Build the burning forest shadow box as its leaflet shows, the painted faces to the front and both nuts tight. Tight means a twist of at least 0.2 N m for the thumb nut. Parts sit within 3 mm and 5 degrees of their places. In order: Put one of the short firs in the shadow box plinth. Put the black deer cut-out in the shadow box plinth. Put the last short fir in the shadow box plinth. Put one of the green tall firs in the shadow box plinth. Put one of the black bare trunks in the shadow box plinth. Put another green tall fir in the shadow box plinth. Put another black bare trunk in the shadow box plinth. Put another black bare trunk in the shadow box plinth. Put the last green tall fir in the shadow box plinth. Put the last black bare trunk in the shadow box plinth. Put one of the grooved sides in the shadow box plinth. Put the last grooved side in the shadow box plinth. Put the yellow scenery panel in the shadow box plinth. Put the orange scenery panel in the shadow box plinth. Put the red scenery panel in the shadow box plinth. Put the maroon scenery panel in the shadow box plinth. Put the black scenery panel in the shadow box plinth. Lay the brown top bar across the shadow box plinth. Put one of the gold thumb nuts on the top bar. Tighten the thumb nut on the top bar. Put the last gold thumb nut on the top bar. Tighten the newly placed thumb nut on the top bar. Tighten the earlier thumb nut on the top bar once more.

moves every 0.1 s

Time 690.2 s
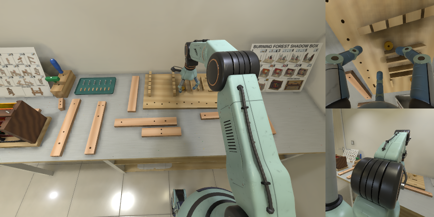C557 R538666398500600499570501572085t500448647i543525647m457525646e545565320

R501515506t500503500i496497500m504498500
R500507503i501500500m499500500
R500502501
Rm498501500
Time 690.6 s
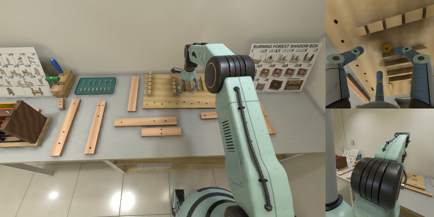C557 R538669400500600500570500572083t500450647i543525647m457524646e545569322

hold
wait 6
R501501500
R501503500
R500504500
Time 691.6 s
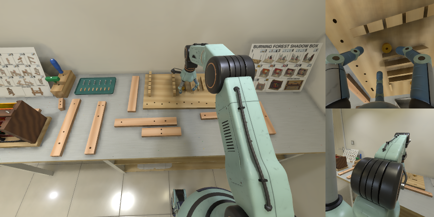C557 R538670400500600500570500572084t500450647i543525647m457524646e545569322

R500505500
R500506500
R501506500
R502505500
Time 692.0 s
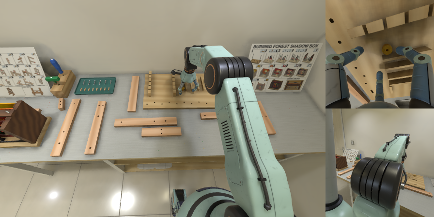C557 R538672400500600500570500572084t500450647i543525647m457524646e545570322

R501505500
R501505501
R500505501
R500506500
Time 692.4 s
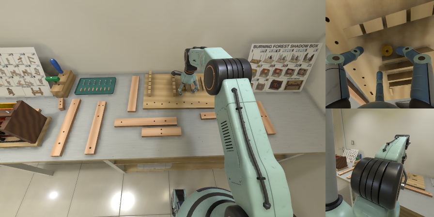C557 R539674400500600500570500572084t500450647i543525647m457524646e546572323

R500506500
R500506500
R500504501
hold
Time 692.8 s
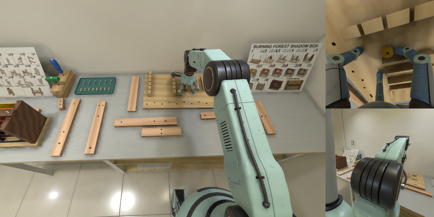C557 R539677400500600500570500572084t500450647i543525647m457524646e546574323

hold
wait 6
R500500498t500502500i497498500m503499500
R500500497t500506499i493496499m508496499
R499500498t500505500i496498500m504498500
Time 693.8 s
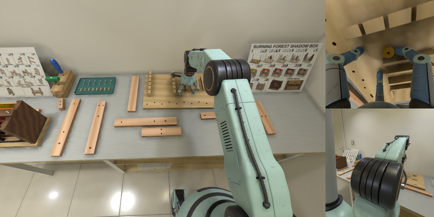C557 R539677399500600500570500572078t500452646i541523646m460523646e546573323

R499501498t500503500i497498500m503498500
R499501498t500506499i493496499m507496499
R499501498t500507499i491495499m508495499
R499501497t500509499i489493498m511494498
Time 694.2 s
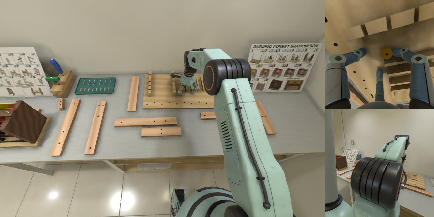C557 R538677399500600500570500572063t500459646i534520646m467519645e545572323

R499500497i493496499m506496499
R499500497t500508499i491495498m508495498
R499501497t500505500i495497500m504497500
R499500497t500507499i493496499m507496499
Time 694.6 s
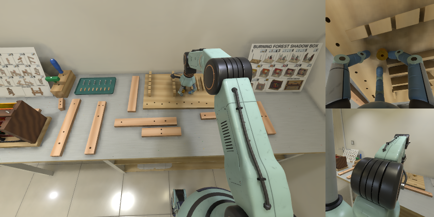C557 R538677397500600500570500572043t500468645i525514644m475514644e545571322

R499500497t500504500i497498500m503499500
Rt500506499i494496499m506497499
R500500498t500506499i494496498m506497499
R500499499t500506499i494496498m506496499
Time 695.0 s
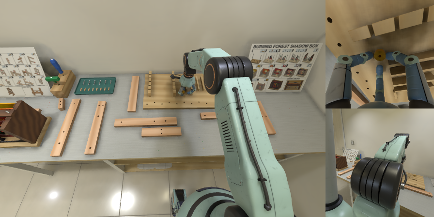C557 R538677396500600500570500572030t500475644i519511644m481511643e545570322

Rt500505500i495497499m505497499
Rt500494503i509505504m492505504
Rt500493503i511506504
Rt500492503i511506504
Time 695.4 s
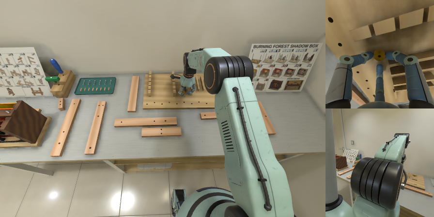C557 R538677396500600500570500572032t500474646i521512645m481511645e545570322

Rt500498501i503501501
Rt500501500i499499500
Rt500502499
Ri498499499
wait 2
R498500501
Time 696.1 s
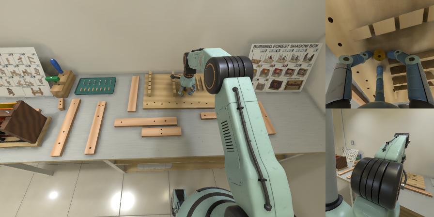C557 R538677396500600500570500572042t500471647i525514647m475515647e545570322

R497499501
R495499501
R495499501
R495500501
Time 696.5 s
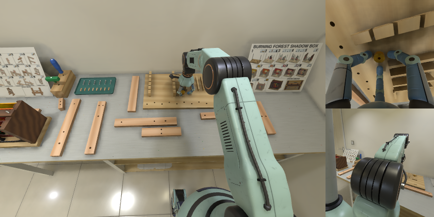C557 R536677397500600500570500572042t500471647i525514647m475515647e544570322

R496500501
hold
hold
R500500500
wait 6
Rt500504500i497498500m504498500
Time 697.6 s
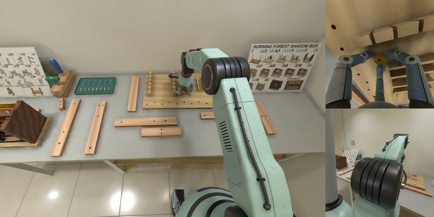C557 R535677397500600500570500572042t500471647i525514647m475515647e543571322

Rt500505500i496498500m505497500
R499500500t500505500i496498500
Rt500505500i496498500m505497500
Rt500505500i496497500m505497500
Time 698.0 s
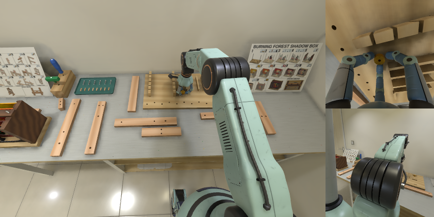C557 R535677397500600500570500572029t500478647i520512647m481511647e543571322

Rt500505500i496497500m505497500
Rt500505500i496497500m505497500
Rt500503500i495498500m503498500
Rt500502499i498499499m503498498
R500500500t500505497i494497497m507495496
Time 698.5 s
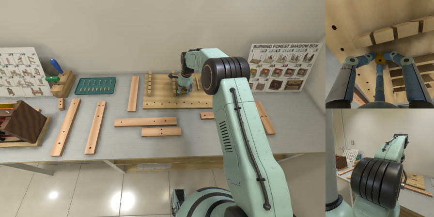C557 R535677397500600500570500572023t500481647i517510647m484510648e543571322

Rt500506497m508495496
Rm507496497
Rt500505498
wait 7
R500498500
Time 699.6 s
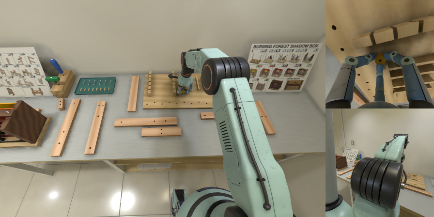C557 R535677397500600500570500572022t500481647i517510647m484509647e543571322

R500496500
R500493500
R500491500
R500489500
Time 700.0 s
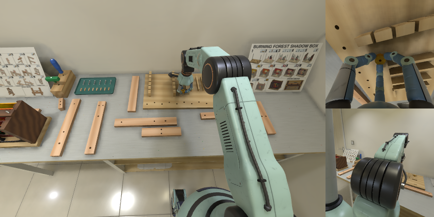C557 R535674397500600500570500572022t500481647i517510647m484509647e543569321

R500487500
R499486499
R499483499
R500475498
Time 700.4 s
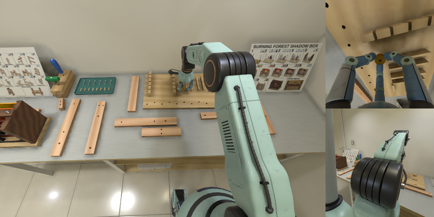C557 R534668397500600500570500572022t500481647i517510647m484509647e543565320

R500466497
R497462492
R495463486
R492466477500502499500i494496497
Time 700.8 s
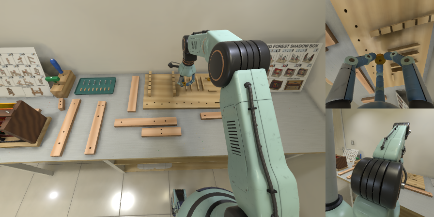C557 R533652393500600500570500572022t500481647i517510647m484509647e543553315

R489470469500504499500m508496496
R485475464499505500500t500506498i493495496
R483478461499505500500i492495496m509495496
R482480461499505500500t500507497
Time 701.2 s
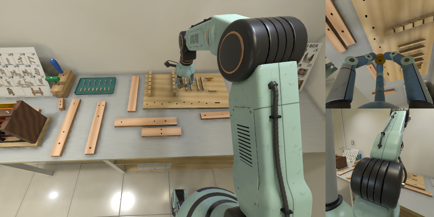C557 R527641378500600501574499567021t500481647i517509646m485509647e541537303

R483480460499505500500
R483480461499505500500
R482480462499505500500
R482479461499505500500
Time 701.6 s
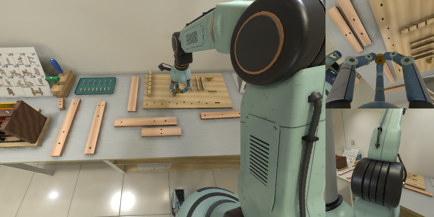C557 R521633364501600501578499562021t500482646i517509646m485509647e540525290

R483479460499504500500
R484479460499504501500
R486480460499505501500
R488483463499505500500
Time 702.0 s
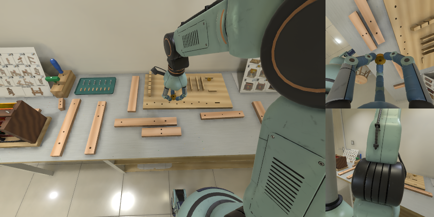C557 R512623344500600501583500556021t500482646i517509646m485509647e540515275

R488485467499504500500
R490488474499503500500
R493493483
R496497492t500505498i493496497m507495497
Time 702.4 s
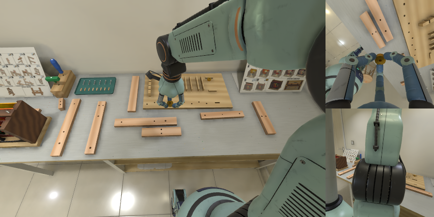C557 R509619333500600500585499552021t500482646i517509646m485509647e542511266

Rt500504498i494497497m506496497
hold
hold
hold
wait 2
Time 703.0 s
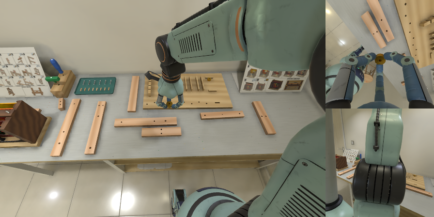C557 R508618332500600500585500552021t500481646i517509646m484509647e542511266

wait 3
B500501500
B500503500
B500505500
B500507500
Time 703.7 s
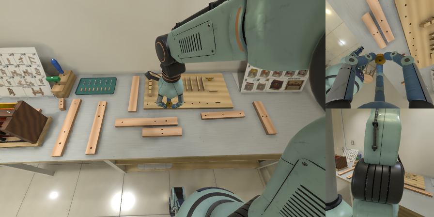C557 R508618332500600500585500552021t500481646i517509646m484509647e542511266

B499509500
B499511500
B499513500
B499515500
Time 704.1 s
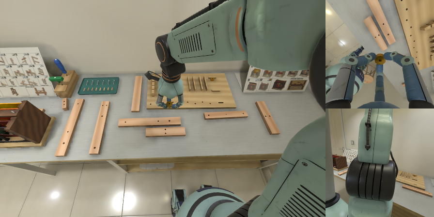C557 R508618332500600500585500552021t500481646i517509646m484509647e542511266

B499517501
B499519501
B499521500
B499522500
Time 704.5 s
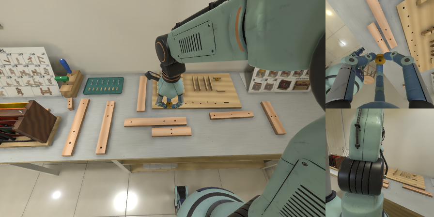C557 R508618332500600500585500552021t500481646i517509646m484509647e543511266

B499524500
B499526501
B499528501
B498530500
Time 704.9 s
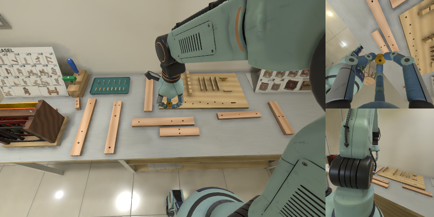C557 R508618332500600500585500552021t500481646i517509646m484509647e543511266

B498531500
B498532500
B498533501
R500500500 B498534501
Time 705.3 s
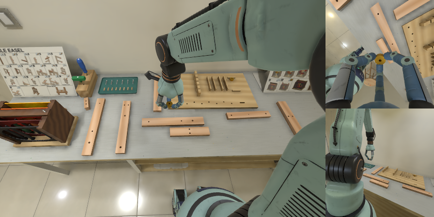C557 R508618332500600500585500552021t500481646i517509646m484509647e543511266

Rm507498497 B498535501
B498537500
B498538500
B498539500
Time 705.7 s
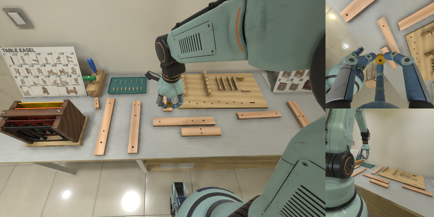C557 R508618332500600500585500552022t500481646i517509646m485510647e541511266

B498538501
B498539501
B498540501
B498541500
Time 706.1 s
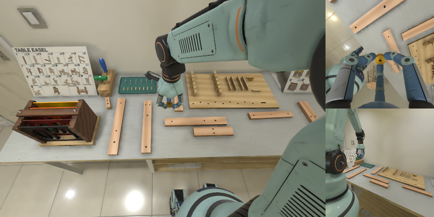C557 R508618332500600500585500552022t500481646i517509646m485510647e544511266

B498541500
Rt500504499m506496497 B498540501
B498540501
B498541501
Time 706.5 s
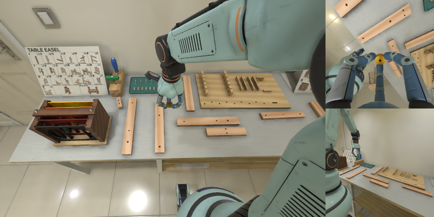C557 R508618332500600500585500552022t500481647i517509646m485509647e543511266

B498541500
B498540500
B498539501
B498539501
